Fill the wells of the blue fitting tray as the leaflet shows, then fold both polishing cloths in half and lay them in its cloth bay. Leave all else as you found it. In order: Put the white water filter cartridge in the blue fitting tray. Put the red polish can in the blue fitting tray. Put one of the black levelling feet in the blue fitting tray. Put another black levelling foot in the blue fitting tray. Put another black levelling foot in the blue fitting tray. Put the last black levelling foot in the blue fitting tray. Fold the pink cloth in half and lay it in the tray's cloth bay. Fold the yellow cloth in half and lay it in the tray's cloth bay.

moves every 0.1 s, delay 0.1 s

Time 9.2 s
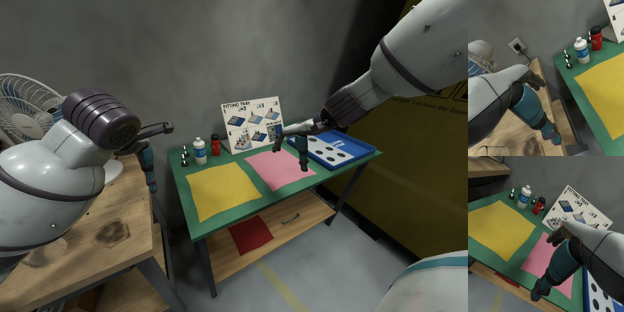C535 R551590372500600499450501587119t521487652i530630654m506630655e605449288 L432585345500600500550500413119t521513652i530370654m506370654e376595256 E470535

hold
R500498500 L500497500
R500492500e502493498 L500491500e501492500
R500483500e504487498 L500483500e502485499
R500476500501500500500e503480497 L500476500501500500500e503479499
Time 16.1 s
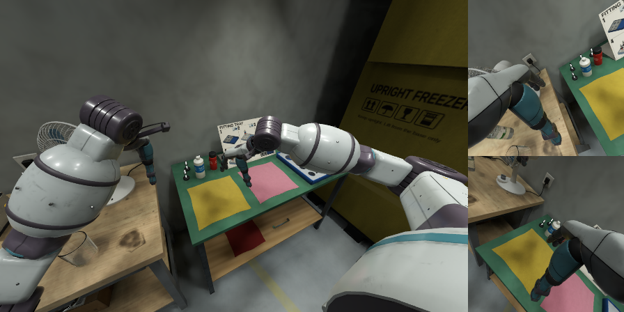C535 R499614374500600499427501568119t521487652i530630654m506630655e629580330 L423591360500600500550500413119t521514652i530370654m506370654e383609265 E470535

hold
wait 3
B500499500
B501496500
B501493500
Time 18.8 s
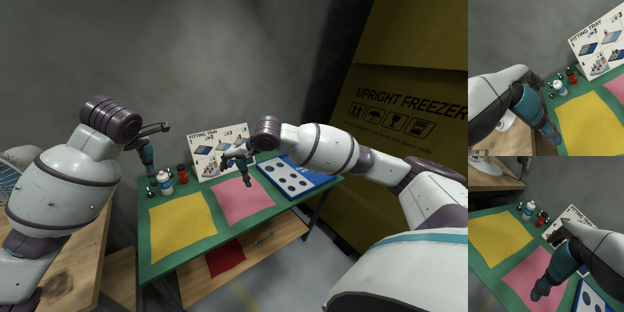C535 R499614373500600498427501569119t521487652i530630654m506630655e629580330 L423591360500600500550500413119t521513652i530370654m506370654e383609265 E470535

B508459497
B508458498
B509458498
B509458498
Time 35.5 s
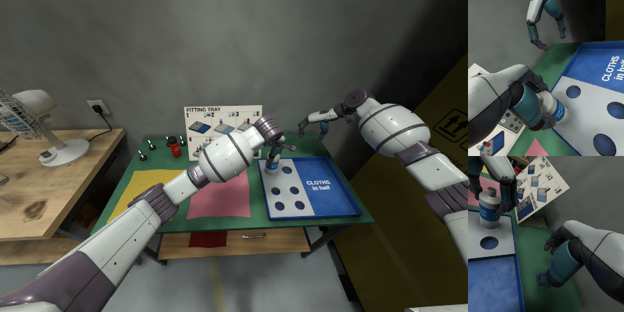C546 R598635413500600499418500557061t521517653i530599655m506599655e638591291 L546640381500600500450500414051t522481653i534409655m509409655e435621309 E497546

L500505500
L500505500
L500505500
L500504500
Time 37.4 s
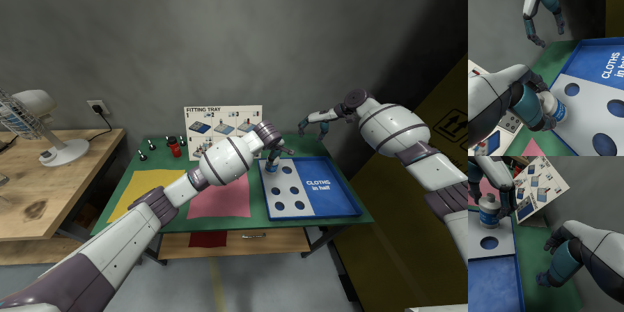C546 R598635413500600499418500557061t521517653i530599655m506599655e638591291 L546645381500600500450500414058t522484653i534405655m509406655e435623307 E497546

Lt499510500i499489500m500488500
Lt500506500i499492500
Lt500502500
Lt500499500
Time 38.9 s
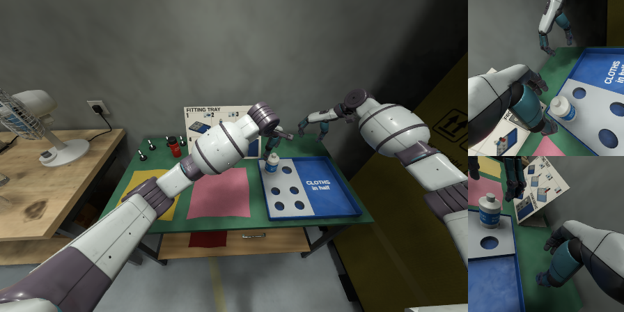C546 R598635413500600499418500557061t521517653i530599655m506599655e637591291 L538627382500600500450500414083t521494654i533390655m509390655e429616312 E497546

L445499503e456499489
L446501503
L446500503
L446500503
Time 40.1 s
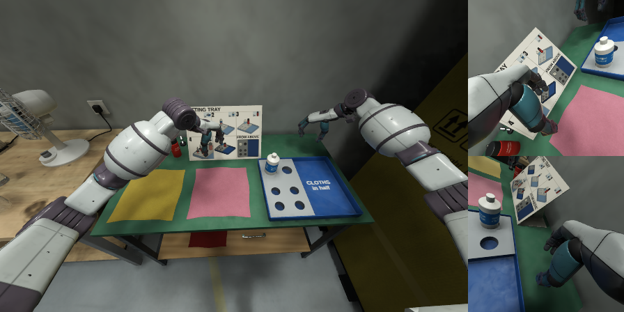C546 R598635413500600499418500557061t521517653i530599655m506599655e638591291 L471625386500600500450500414083t521494654i533390655m509390655e379612291 E497546

L447500510
L448500513
L449500517
L450501521
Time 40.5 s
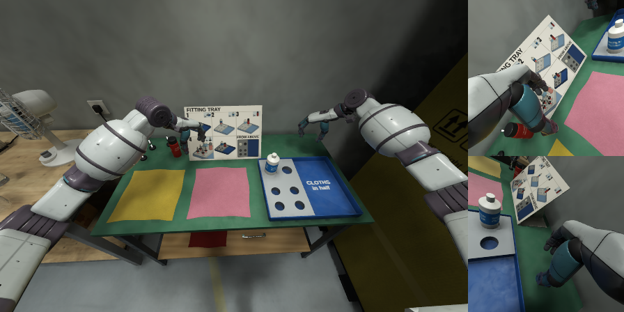C546 R598635413500600499418500557061t521517653i530599655m506599655e638591291 L449626390500600500450500414083t521494654i533390655m509390655e368608283 E497546

L453501526
L457501532501500501500
L461500536
L464500538
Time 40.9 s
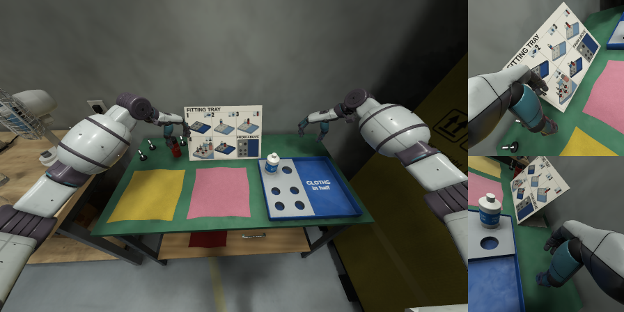C546 R598635413500600499418500557061t521517653i530599655m506599655e638591291 L429626401500600500449500414083t521494654i533390655m509390655e365603283 E497546

L468503536
L473508531
L482513521
L491515510
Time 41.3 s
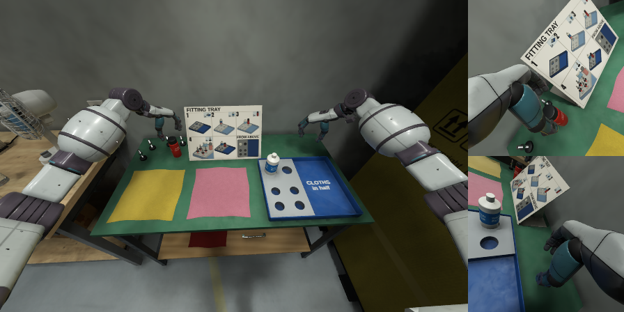C546 R598635413500600499418500557061t521517653i530599655m506599655e638591291 L415627416500600500449500414083t521494654i533390655m509390655e368600290 E497546

L498513503
hold
hold
L500500499500500500500
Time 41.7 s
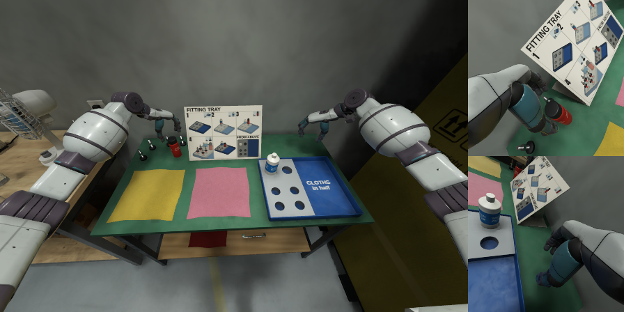C546 R598635413500600499418500557061t521517653i530599655m506599655e638591291 L413632418500600500449500414083t521494654i533390655m509390655e370601291 E497546

hold
L499507500t500498500i500502500m500504500
L499517500t500494500i500506500m500507500
L500529500t500491500i500509500m500510500e501507496
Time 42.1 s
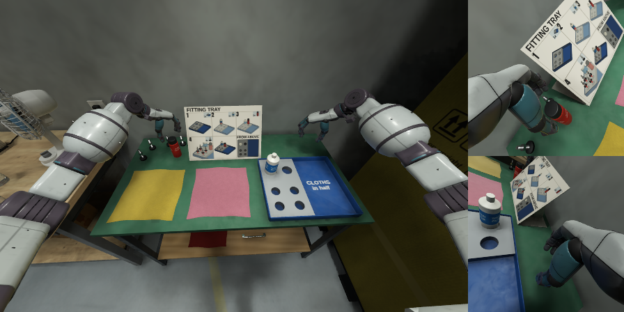C546 R598635413500600499418500557061t521517653i530599655m506599655e638591291 L412633418500600500449500414083t521494654i533391655m509391655e369601290 E497546

L500535500t500489500i500510500m500511500
L500532500t500490500i500511500m500511500
L500525499t500491500i500511500m500511500
L500516500500500500500t500491500i500511500m500506500
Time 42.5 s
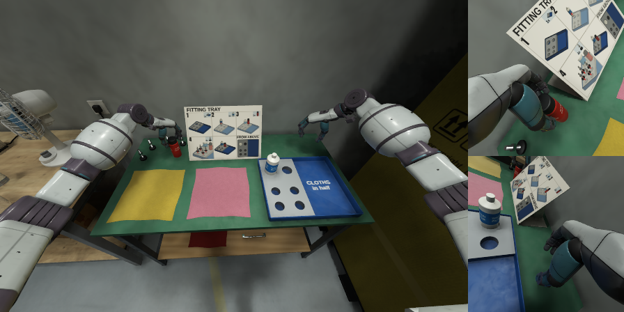C546 R598635413500600499418500557061t521517653i530599655m506599655e638591291 L412646418500600500449500414059t521483654i533402655m509404655e371605288 E497546

Lt500491500i500506500m500506500
L500501500t500502499i500501499m500502499
Lt501494499i500504499m500506498
Lt501484497i499509498m499509497
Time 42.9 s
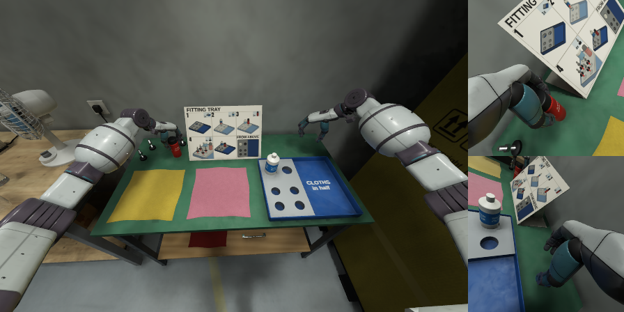C546 R598635413500600499418500557061t521517653i530599655m506599655e638591291 L412650418500600500449500414045t521476654i533410655m509411655e371607288 E497546

Lt502475495i499512498m499511497
Lm499510497
Lt502475494i499514497m500514496
L500493500t502476494m500513496
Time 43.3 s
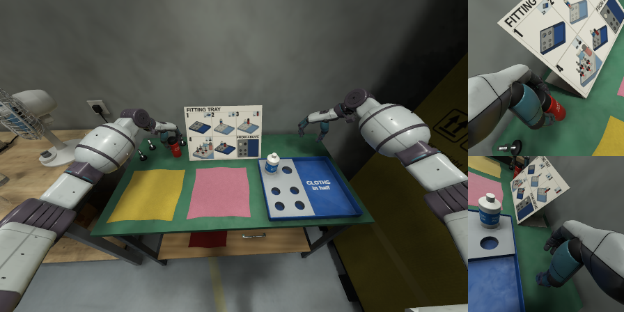C546 R598635413500600499418500557061t521517653i530599655m506599655e638591291 L412650418500600500449500414042t522474653i534412654m508413654e371607288 E497546

L500482500t502478495
L500467500t501479496i498512498m500511497
L500454500t501480496i498511498
L503447499t501481496m500510497
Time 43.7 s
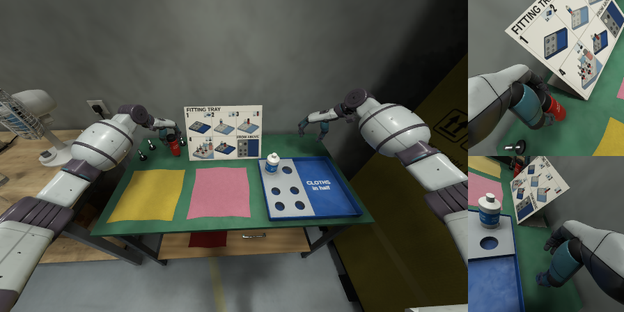C546 R598635413500600499418500557061t521517653i530599655m506599655e638591291 L412643418500600500450500414041t522475653i534413655m509414654e370604288 E497546

L509445499t501483497i499509498m500509498
L519452496t501485497m500508498
L531460493t501486498i499508499
L542471490t501487498m499507498
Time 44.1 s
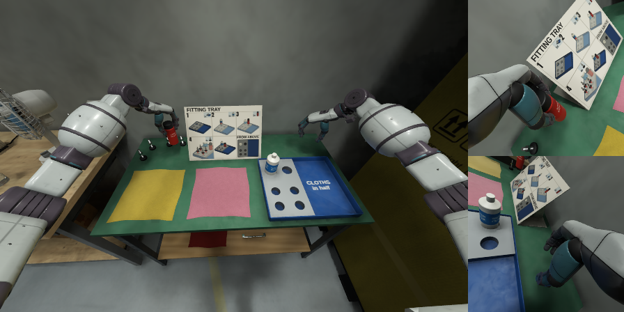C546 R598635413500600499418500557061t521517653i530599655m506599655e638591291 L416621417500600500450500414042t521475653i534413655m509414655e369598292 E497546

L549479489t501487498i499507499
L552485488t501488498i499506498m500506498e512500511
L552486488t501489498e513500512
L552487488t501490498m500505498e516501514
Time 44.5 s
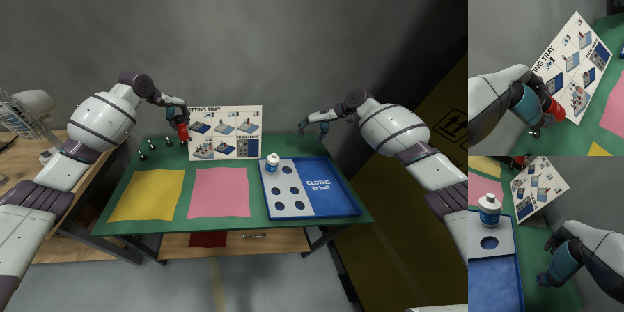C546 R598635413500600499418500557061t521517653i530599655m506599655e638591291 L435612413500600500450500414042t521476653i534413655m509414655e373597297 E497546

L553488488t501488498m500506498e519503515
L553488488t501484498i499507499m500507498e521502515
L553487488500500499500t502481497i499508499m500508498e523501516
L553488488i499509498
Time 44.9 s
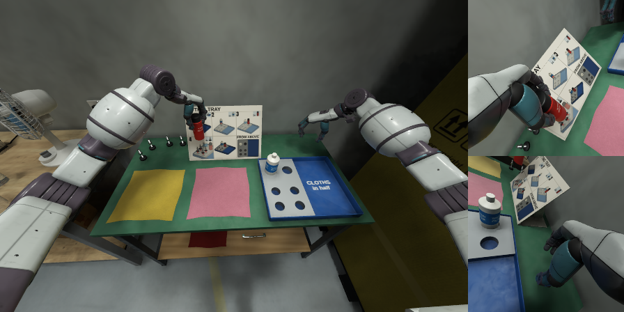C546 R598635412500600499418500557061t521517653i530599655m506599655e638591291 L457607407500600500450500414042t521476653i534413654m509414655e380598302 E497546

L553490487t501484497i499509498
L552491488t501486497i499508498m500508497
L553491488t501487498m500507498
L553492488t501487498i499507499
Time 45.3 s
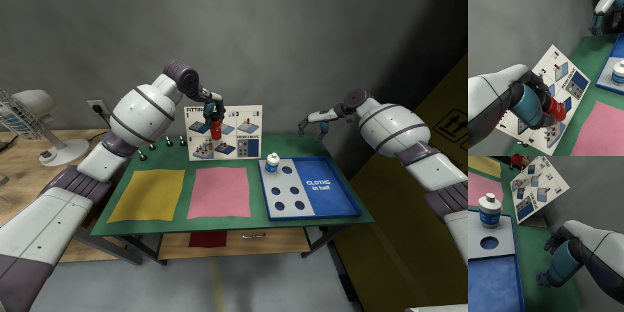C546 R598635413500600499418500557061t521517653i530599655m506599655e638591291 L479603402500600500450500414042t521476653i534413655m509414655e391598309 E497546

L554493487i499506499
L554494487
L553494488
L553495488e535496515
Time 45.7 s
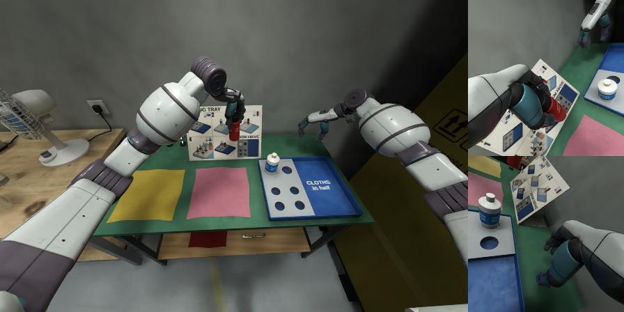C546 R598635413500600499418500557061t521517653i530599655m506599655e638591291 L502600397500600500450500414042t521476653i534413655m509414655e405599316 E497546

L554497487e536496514
L554498487e538497512
L554498487e539497510
L553497488t501488498m500506498
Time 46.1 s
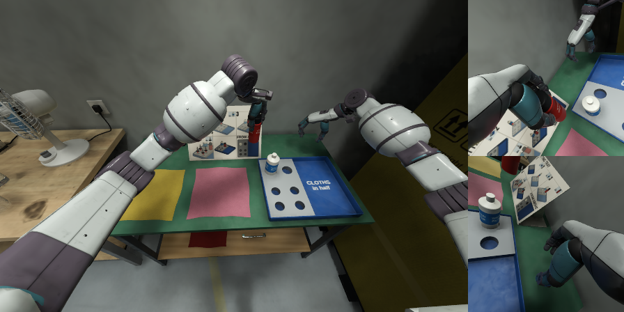C546 R598635413500600499418500557061t521517653i530599655m506599655e638591291 L524599392500600499450500414042t521476653i534413655m509414655e421597322 E497546

L553499487
L553500487
L553501487
L550505488t502487498
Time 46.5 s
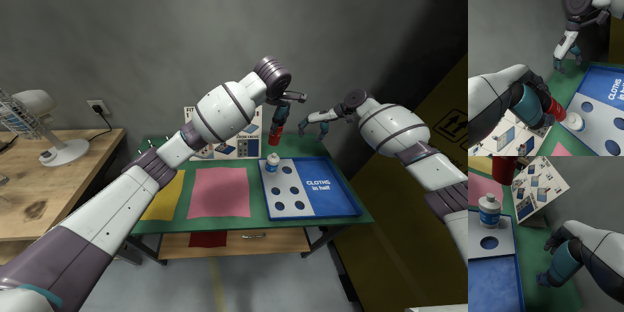C546 R598635413500600499418500557061t521517653i530599655m506599655e638591291 L547599387500600499450499414042t521476653i534413655m509414655e438596325 E497546

L545514489e531498501
L535524491e515494503
L523532495e504499501
L511537497e500510495
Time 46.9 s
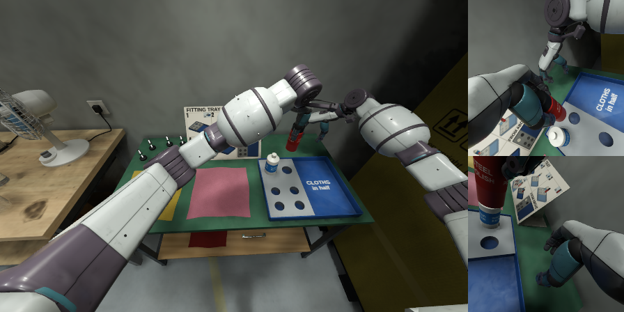C546 R598635413500600499418500557061t521517653i530599655m506599655e637591291 L565604382500600499450499414042t522476653i534413655m509414655e451594326 E497546

L504538499e498518491
L501537500e496518491
L500537499
L499537499
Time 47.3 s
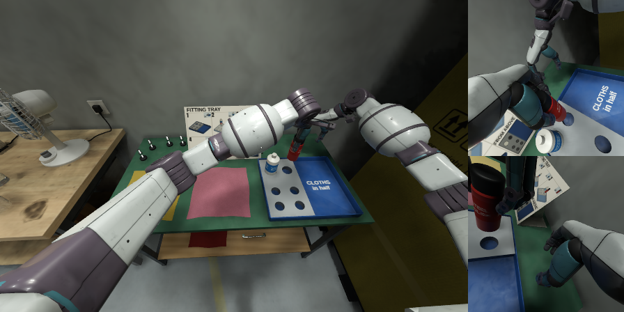C546 R598635413500600499418500557061t521517653i530599655m506599655e638591291 L569620382500600500450500414042t522476653i534413655m509414655e451599323 E497546

L499534500
L499531500
L500524500
L500515500
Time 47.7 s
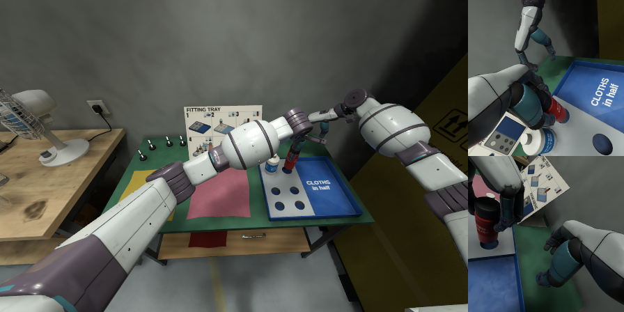C546 R598635413500600499418500557061t521517653i530599655m506599655e638591291 L569634381500600500450500414042t522476653i534413655m509414655e450607319 E497546

L500506500
hold
hold
hold
L500501501
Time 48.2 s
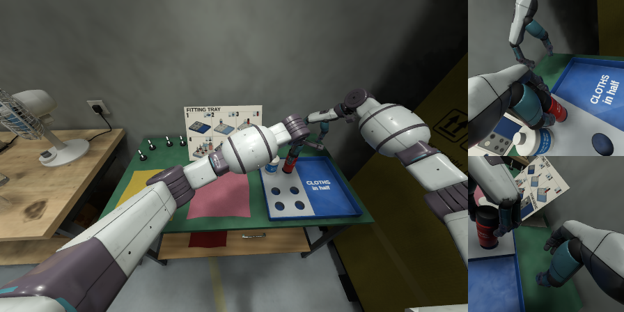C546 R598635413500600499418500557061t521517653i530599655m506599655e638591291 L569639381500600500450500414042t522476653i534413655m509414655e450609318 E497546

L501503502
L501505501
L500505500
L500505500
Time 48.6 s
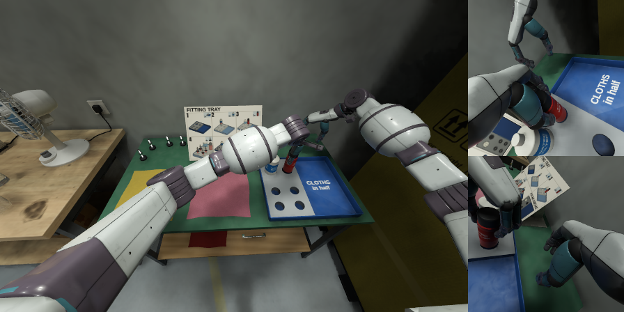C546 R598635413500600499418500557061t521517653i530599655m506599655e638591291 L569640382500600500450500414042t522476653i534413655m509414655e450609318 E497546

L500504500
L500505500
L500505500e498499501
L500505500
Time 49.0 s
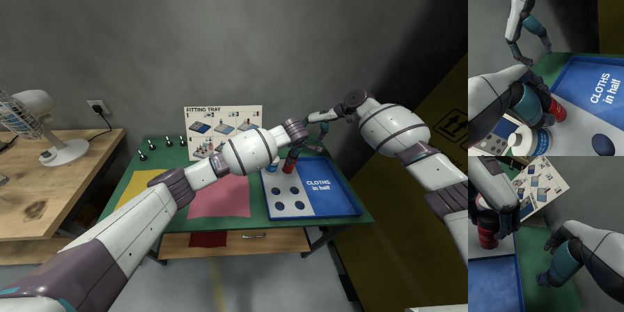C546 R598635413500600499418500557061t521517653i530599655m506599655e638591291 L569642382500600500450500414042t522476653i534413655m509414655e450610317 E497546

L500504500
L500504499
L500504500
L500505500
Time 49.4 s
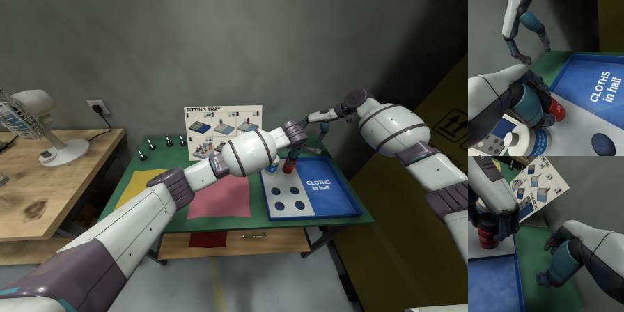C546 R598635413500600499418500557061t521517653i530599655m506599655e638591291 L569644382500600500450500414042t522476653i534413655m509414655e449610317 E497546

L500505500t500487498
L500505500
L500504500
L500505500
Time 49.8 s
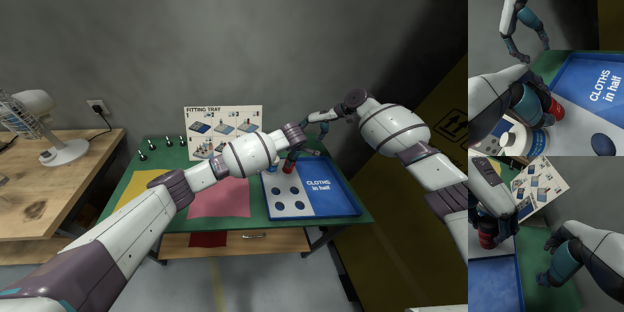C546 R598635413500600499418500557061t521517653i530599655m506599655e638591291 L569647382500600500450500414042t522476653i534413655m509414655e449611317 E497546

L500505500
hold
hold
hold
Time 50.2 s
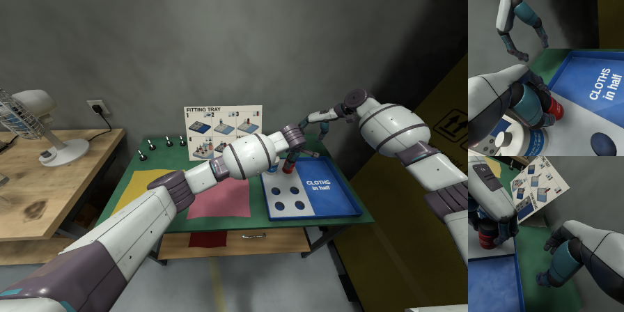C546 R598635413500600499418500557061t521517653i530599655m506599655e638591291 L569649382500600500450500414042t522476653i534413655m509414655e450612316 E497546

L500500500t500491499i499505499m500504499
Lt500497500i500502500m500501500
Lt500501500i500499500m500499500
hold
Lt500501500i500499500m500499500
Li500499500m500499500
Lt500503500i500497500m500497500
Lt500506500i500491500m500491500
Lt500508500i500490500m500489500
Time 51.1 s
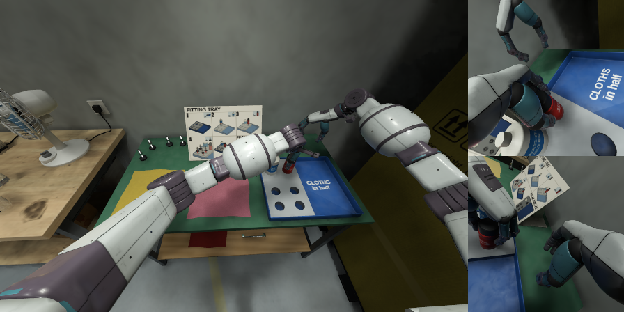C546 R598635413500600499418500557061t521517653i530599655m506599655e638591291 L569649382500600500450500414049t521480653i534410655m509410655e450612316 E497546

Lt500508500i500490500m500489500
Lt500504499m500494499
Lt500500499
Lt500499500
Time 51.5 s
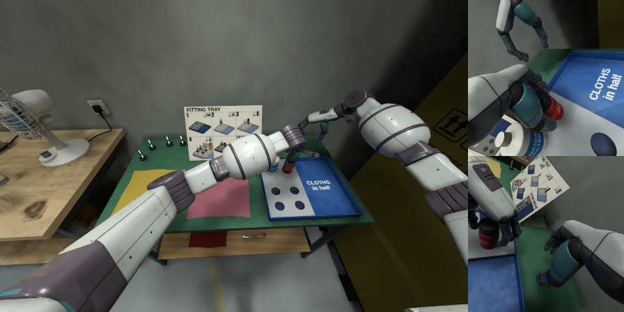C546 R598635413500600499418500557061t521517653i530599655m506599655e638591291 L569649382500600500450500414068t521487653i534398655m510399654e450612316 E497546

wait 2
Lt500499500
L500498500
L500488500
L500475500
L499460500
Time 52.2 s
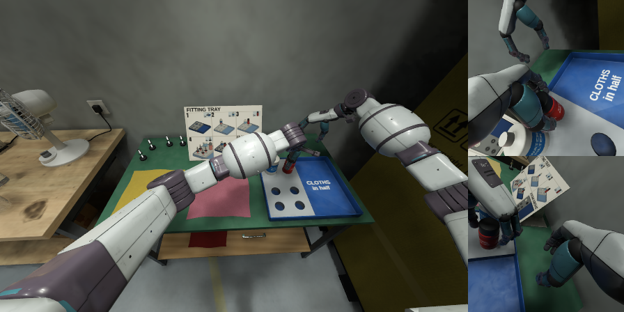C546 R598635413500600499418500557061t521517653i530599655m506599655e638591291 L569645382501600500450500414067t521486653i534398655m510398654e450611316 E497546

L496451500e499478514
L485451502e489477514
L471459505500501501500
L457477506
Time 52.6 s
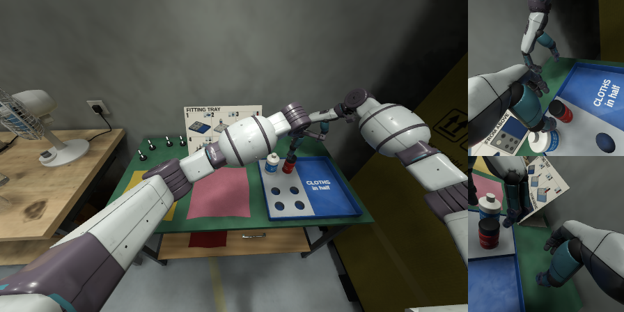C546 R598635413500600499418500557061t521517653i530599655m506599655e638591291 L565626382500600500450501414067t521486653i534398655m510398654e447604321 E497546

L448493508499502500500
L444504508
L444506508499502500500e451503491
L445507507e452501489
